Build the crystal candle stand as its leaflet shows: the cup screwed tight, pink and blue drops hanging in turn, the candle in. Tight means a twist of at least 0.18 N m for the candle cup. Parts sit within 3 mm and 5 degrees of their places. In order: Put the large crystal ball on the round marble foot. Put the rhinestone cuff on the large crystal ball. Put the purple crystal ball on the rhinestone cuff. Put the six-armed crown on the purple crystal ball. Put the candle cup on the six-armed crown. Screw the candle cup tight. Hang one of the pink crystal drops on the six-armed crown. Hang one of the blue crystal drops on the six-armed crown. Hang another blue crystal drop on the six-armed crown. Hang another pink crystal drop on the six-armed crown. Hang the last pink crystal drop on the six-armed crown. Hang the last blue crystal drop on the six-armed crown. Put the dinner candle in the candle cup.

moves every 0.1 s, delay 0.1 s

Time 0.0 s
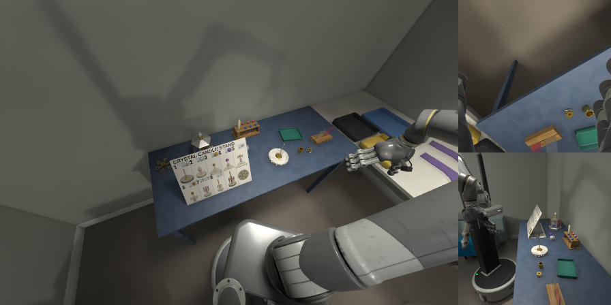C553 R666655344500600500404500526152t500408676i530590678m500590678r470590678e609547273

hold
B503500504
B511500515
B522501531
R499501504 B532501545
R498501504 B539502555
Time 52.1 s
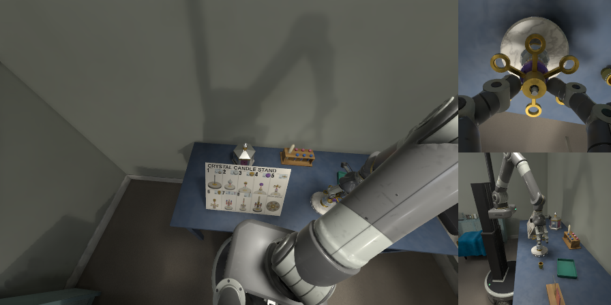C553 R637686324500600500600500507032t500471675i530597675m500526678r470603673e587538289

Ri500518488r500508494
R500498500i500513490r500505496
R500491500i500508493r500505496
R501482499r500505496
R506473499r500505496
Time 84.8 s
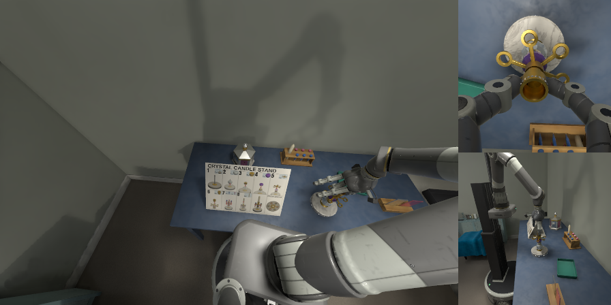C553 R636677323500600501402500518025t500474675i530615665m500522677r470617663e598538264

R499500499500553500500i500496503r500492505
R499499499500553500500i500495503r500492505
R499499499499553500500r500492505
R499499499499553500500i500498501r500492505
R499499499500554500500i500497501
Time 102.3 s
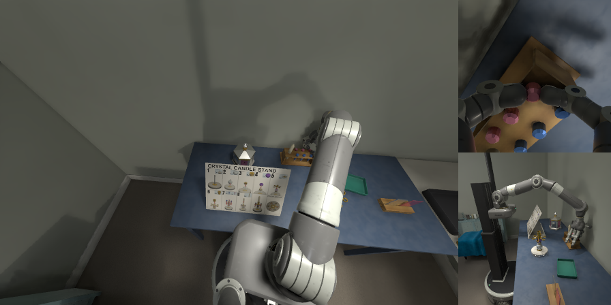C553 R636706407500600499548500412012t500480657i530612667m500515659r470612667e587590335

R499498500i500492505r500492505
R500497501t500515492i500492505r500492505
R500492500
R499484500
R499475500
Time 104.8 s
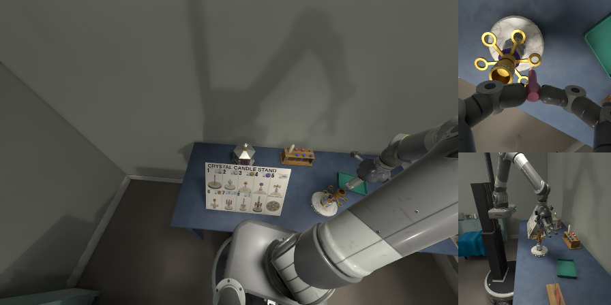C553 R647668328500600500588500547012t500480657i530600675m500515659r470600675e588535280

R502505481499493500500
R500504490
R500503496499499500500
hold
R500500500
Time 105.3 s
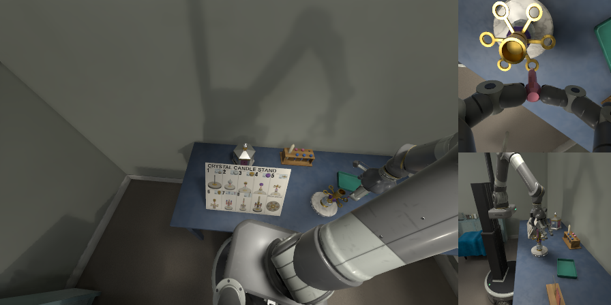C553 R647671320500600500583500556012t500480657i530600675m500515659r470600675e588534276

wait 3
R500500500
hold
hold
R501506499
R501512499
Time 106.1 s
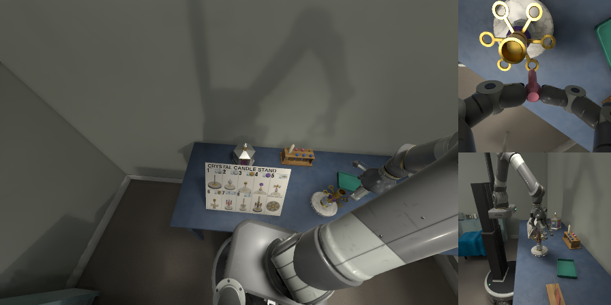C553 R647671320500600499583500556012t500480657i530600675m500515659r470600675e588534276

R501514499
R499515499
R498519499
R498522499
R499523498
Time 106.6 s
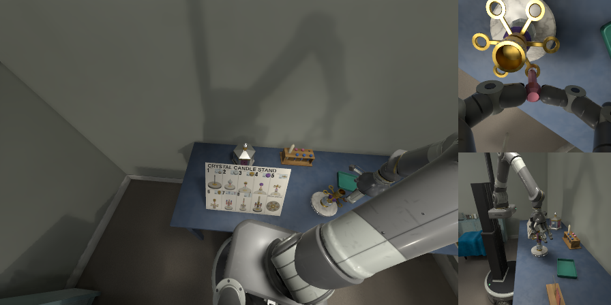C553 R647679320500600499583500556012t500480657i530600675m500515659r470600675e593538279

R500522498
R500517499
R500511499t500515493m500474483
R500505499
hold
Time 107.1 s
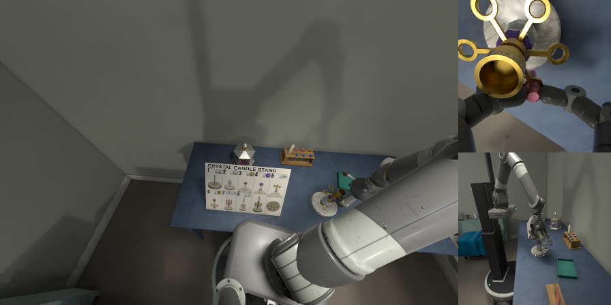C553 R647689319500600499583500556012t500480657i530600675m500515659r470600675e598542282

hold
Rt500511495m500480488
Rt500504499m500492497
Rt500499500m500500501
Rt500498500m500502500
Rt500497499m500503499
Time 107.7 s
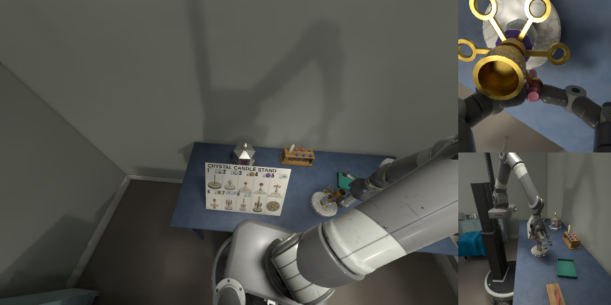C553 R647690319500600499583500556014t500479658i530600675m500516660r470600675e598542282

Rt500496499m500504499
Rt500492500i500512493m500509500r500512493
Rt500495500i500514491r500518488
Rt500498501i500513491m500505501r500517488
Ri500509493r500510492
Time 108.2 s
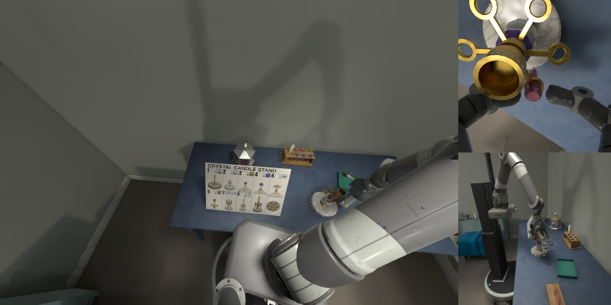C553 R647690319500600499583500556029t500472657i530608670m500524660r470610669e598542282

R500499500i500512491
R500490501i500510492
R502479502i500507494e493492490
R514472508e496494491
R529470513i500502498r500506495e502500498
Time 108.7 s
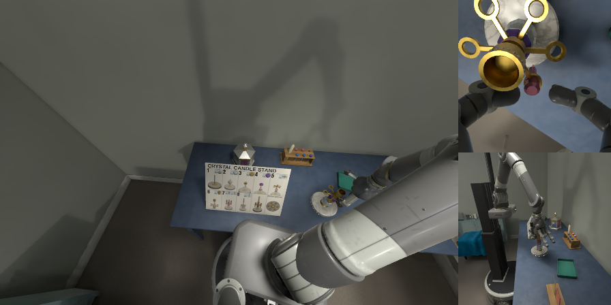C553 R648685319501600499583500556030t500472658i530623659m500526660r470615665e596540280

R538471519
R539472523
R532473531r500505496
R523476539r500505496
R510486548r500505496
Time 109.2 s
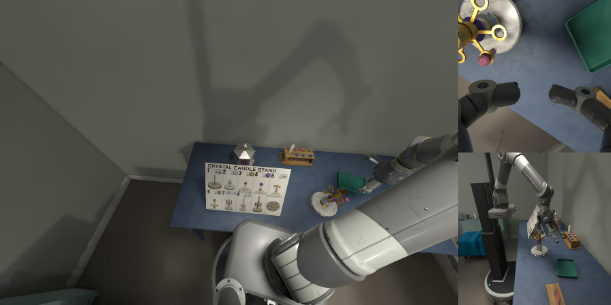C553 R666669331500600499583500555030t500472658i530625657m500526660r470618663e600544282

R498498553r500505495
R486506553
R477511551r500504496
R472515548
R469517544
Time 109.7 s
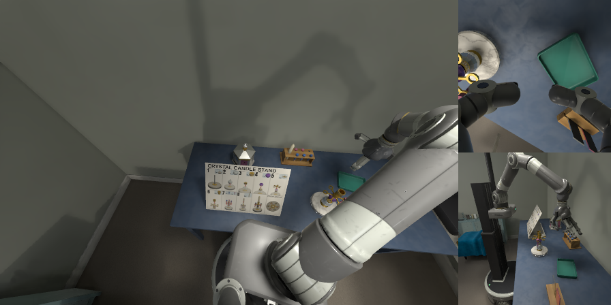C553 R663668359500600499583501555030t500472658i530625657m500526660r470620661e601552297

R466520540
R464520538r500505496
R463521535501499500500
R463521533r500503497
R463523533e491514520
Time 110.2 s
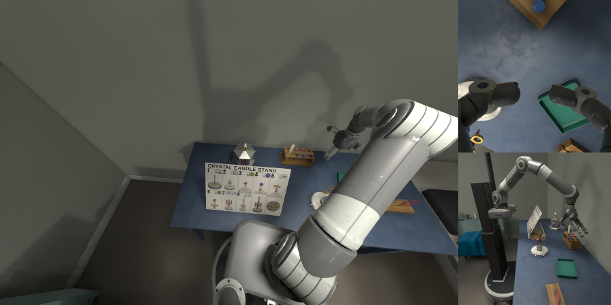C553 R644679381500600499583500556030t500472658i530625657m500526660r470624657e596559311

R464524532
R469523527
R474521521
R483517513
R490512507
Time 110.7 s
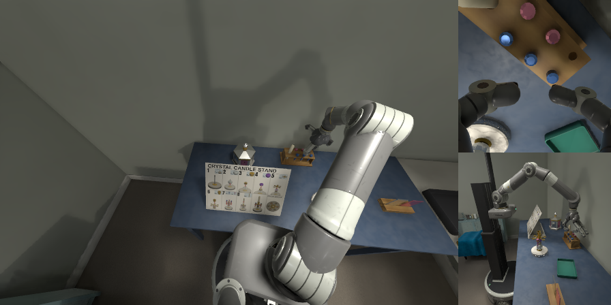C553 R626692397500600499583500556030t500472658i530625657m500526660r470625657e590568322

R496506503
hold
R500500500
hold
R500501500
R500507499
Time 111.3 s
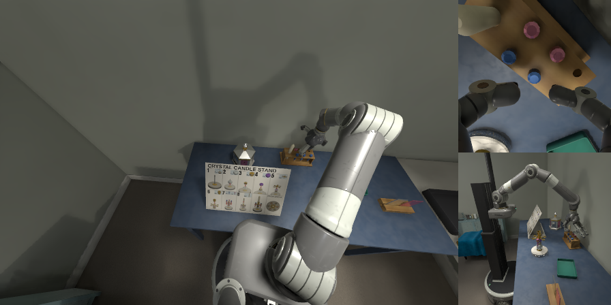C553 R623695399500600500583500556030t500472658i530625657m500526660r470625657e590570324

R501513498
R501516498
R500516499
R500513498
R500511498
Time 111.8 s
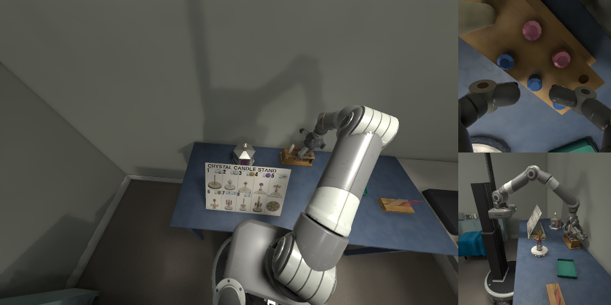C553 R623702398500600499583500556030t500472658i530625657m500526660r470625657e591573325

R501506499
hold
hold
hold
R500503500t500505500m500495500
R501505500
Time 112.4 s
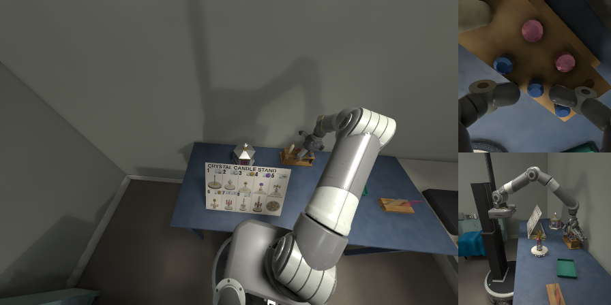C553 R623705398500600500583500556030t500472658i530625657m500526660r470625657e591575326

Rm500495500
Rt500503500m500495500
Rt500503500m500495500
R500501500m500495500
Rt500504500m500495500
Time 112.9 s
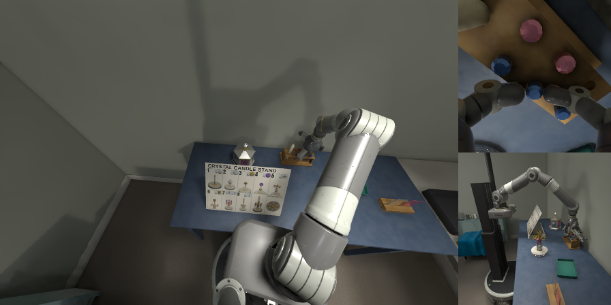C553 R624706398500600500583500556018t500477658i530625657m500519660r470625657e592576326

Rt500502498i500499501m500495497r500499501
Rt500508495i500494505m500486492r500493506
Rt500513491i500493506m500477485
Rt500513492i500492506r500493506
Rt500511495i500492506m500482490r500492506
Rt500507497i500492506m500487494r500492506
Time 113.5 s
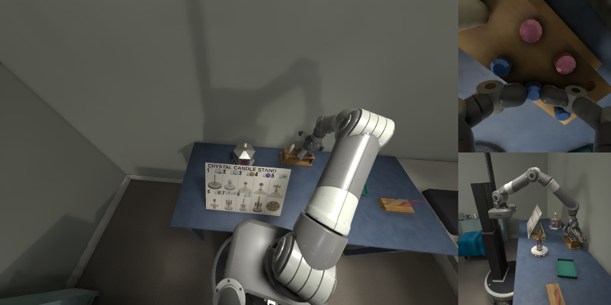C553 R624706398500600500583500556012t500480656i530618662m500516659r470619662e591576326

R500499500t500506498i500492505m500488495r500492506
R500498501i500492505r500492505
Ri500492505r500492505
R500498500i500492505r500492505
R500497500i500492505r500492504
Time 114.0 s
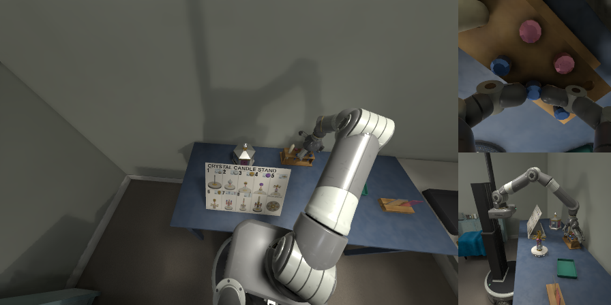C553 R624706398500600500583500556013t500480657i530607670m500516660r470607670e591576326

R500491500i500491504r500494503
R500483501
R499475500i500495502r500496502
R499469499
R500466497
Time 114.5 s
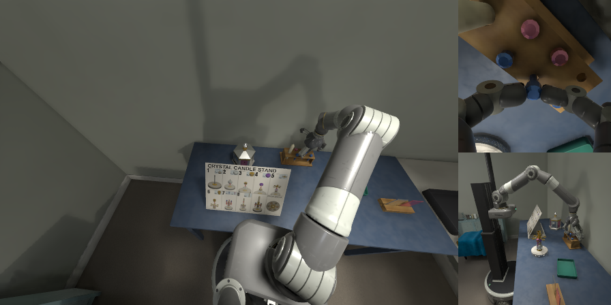C553 R624698398500600500583500556013t500480657i530595675m500516660r470599675e590571324

R502466494500501500500
R503466486500503500500t500507497m500486493r500498500
R504465474499505500500
R505465464499507501500r500499500
R505467459499509501500e496467467
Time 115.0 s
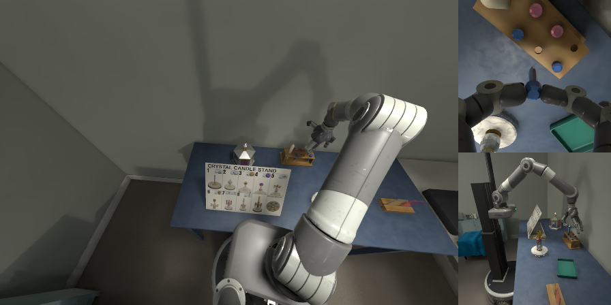C553 R625679391501600500585499553013t500479657i530595676m500516660r470594676e587557315

R506470456499510500500t500509496m500484491
R506473455499511500500t500511494m500482489
R507476453499511501500t500512493m500479487
R509480451499511501500t500514493m500477486
R510483451499512501500t500515492m500475484
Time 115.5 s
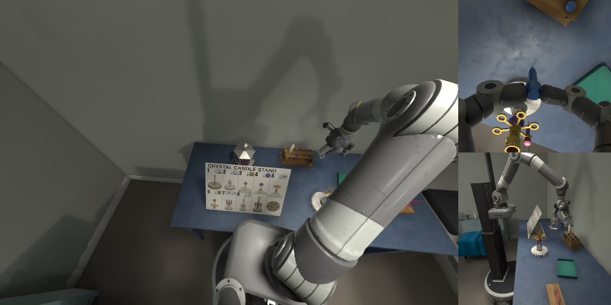C553 R628663367501600500594499535012t500480657i530595676m500515659r470595676e582540297

R508485451499513501500
R507486451499512500500
R509486450499512500500
R509490450499511501500
R508497451499511501500
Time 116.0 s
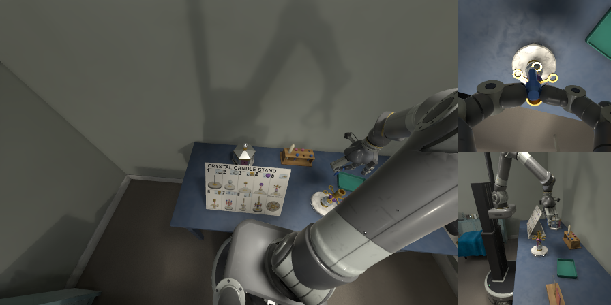C553 R633655340501600500599499513012t500480657i530595676m500515659r470595676e575530281

R507507453499510500500
R507518455499509500500t500512494i500498501m500479487r500498501
R506526462500508500500t500508496i500495502m500484491r500495502
R503531475500506500500t500506498i500496502m500488494r500496502
R501529487499504500500t500508497i500499500m500485492r500499500
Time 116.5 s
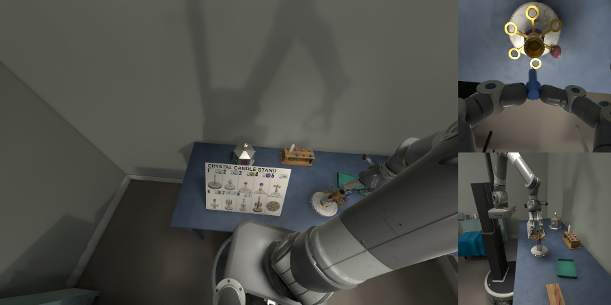C553 R637661315500600500600500494012t500480657i530593677m500515659r470593677e573527273

R501522496t500510495i500502499m500483490r500502499
R500513499500501500500t500512494i500503499m500480488r500503499
Rt500511495m500481489
Rt500507497i500499501m500487493r500499501
Rt500506497i500499500m500488493r500499500
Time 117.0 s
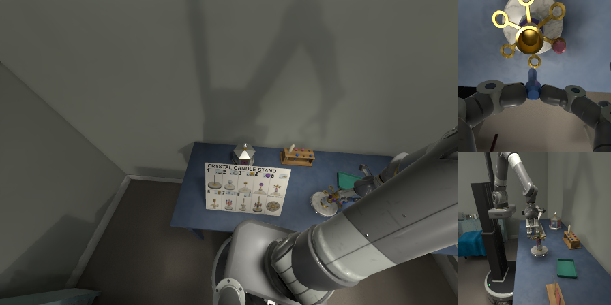C553 R637671311499600500599500490012t500480657i530594677m500515660r470594677e578530276

hold
R501503500i500501499r500501499
R502508500
R503512501
R502513502
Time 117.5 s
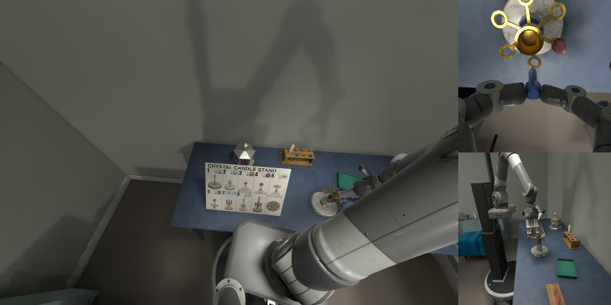C553 R638672311500600500599500490013t500479657i530593677m500515660r470593677e580530277

R500517501
R499522501
R499524500e515510506
R500523499t500507497i500501500m500487493r500501500
R500519498t500509496m500484491
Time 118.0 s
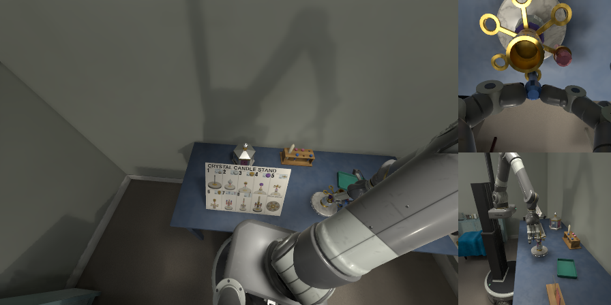C553 R638683312499600499599501490013t500479657i530594676m500515660r470594676e586535281

R499514500t500511495m500482489
R499508501500500499500t500510495i500499500r500499500
R499504500t500507497i500497501m500488493r500497501
Rt500506497i500499501r500499501
R500500500m500488494
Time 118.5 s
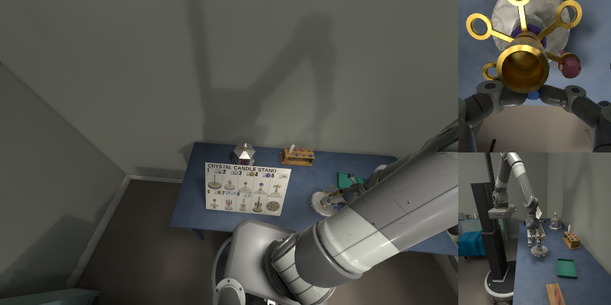C553 R638690311500600499599500490012t500480657i530593677m500515659r470593677e590538283

Ri500501500r500501500
Rt500503499m500494497
Rt500501500i500499500m500499500r500499500
Rt500499500m500501500
Rt500497500m500502500
Rt500496500m500504500
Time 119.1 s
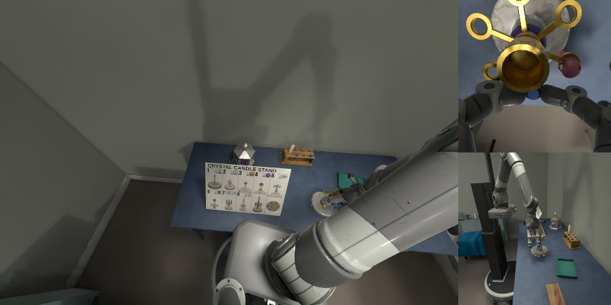C553 R638690312500600499599500490015t500478658i530593677m500517660r470593677e590538283

Rt500492501i500509496m500509500r500509496
Rt500494500i500517491r500517491
Rt500497500i500521488r500517491
Ri500519488m500502500r500516490
Ri500515490r500515489
